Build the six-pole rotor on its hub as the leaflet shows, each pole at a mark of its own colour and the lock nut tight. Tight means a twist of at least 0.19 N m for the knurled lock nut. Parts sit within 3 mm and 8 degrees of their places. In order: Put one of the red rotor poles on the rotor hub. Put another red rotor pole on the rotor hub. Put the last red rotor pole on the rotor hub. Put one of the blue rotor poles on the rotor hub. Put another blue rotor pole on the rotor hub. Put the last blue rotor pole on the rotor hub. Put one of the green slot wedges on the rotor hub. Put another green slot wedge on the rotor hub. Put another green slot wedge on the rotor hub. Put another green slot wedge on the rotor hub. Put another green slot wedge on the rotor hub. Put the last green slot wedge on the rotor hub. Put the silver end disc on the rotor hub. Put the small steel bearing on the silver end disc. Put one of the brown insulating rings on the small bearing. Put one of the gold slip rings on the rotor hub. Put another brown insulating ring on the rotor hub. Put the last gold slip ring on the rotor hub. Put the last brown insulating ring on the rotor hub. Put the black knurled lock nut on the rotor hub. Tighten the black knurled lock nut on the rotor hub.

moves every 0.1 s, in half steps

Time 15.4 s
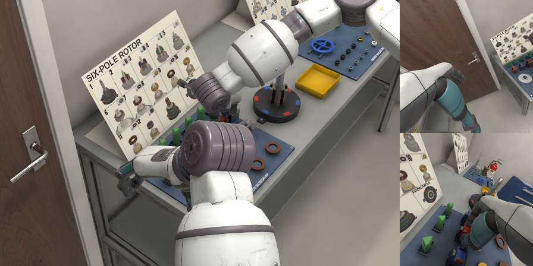C545 R517793554491599508564500577010t521537652i523579654m509556579e600689558 L484700406500600500586500449119t521514652i530370654m506370654e522703293

R502480502
R500450502
R500420500e516454499
R502388498500494500500e525436498
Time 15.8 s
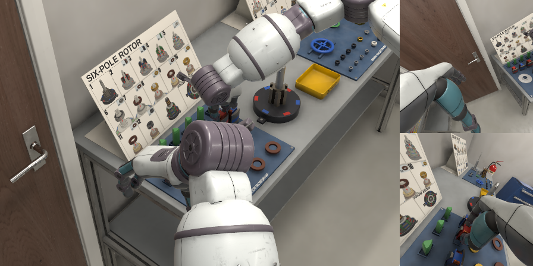C545 R516785554490599508564500577010t521537652i523579654m509556579e602685558 L484700406500600500586500449119t521514652i530370654m506370654e522702293

R506372501500482498500e540428503
R515370507499462496500e563428512
R523372518499446496500e591428523
R542388531499436496500e616440533
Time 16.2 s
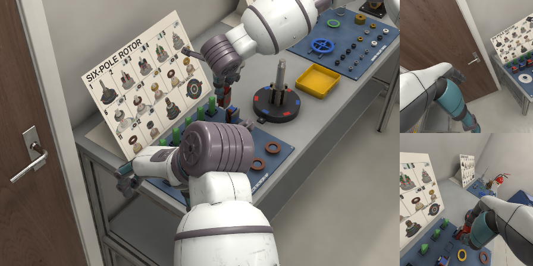C545 R519760555491599505545499589010t522537652i523579654m509556579e614670561 L484700406500600500586500449119t521514652i530370654m506370654e522702293

R558404542498432498500e641458541
R572426552498430498500e664482549
R585448561498428500500e682508550
R592468568498432500500e691534547
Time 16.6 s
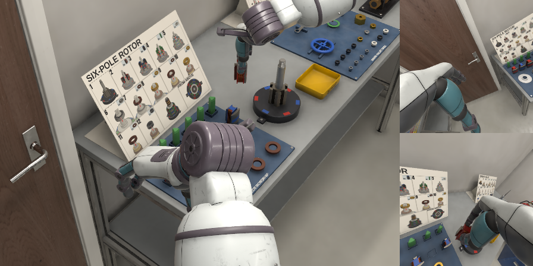C545 R532745565492600500498500600010t522537652i523579654m509556579e645666570 L484700406500600500586500449119t521514652i530370654m506370654e522703293

R597478575498434502500e694556538
R599486577498438502500e692576527
R601488579495438503500e686586512
R596492583495442503500e668606503
